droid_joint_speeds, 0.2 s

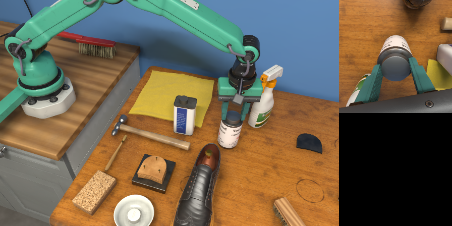R joints -7 52 65 63 81, 600 68 926, 0 0 -100, -96 -27 0, 44. Camera 604 -533 1498, -23 67 -70, 95 32 0

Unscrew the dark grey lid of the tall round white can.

[-0.01, 0.02, -0.02, 0.03, -0.18, 0.69]
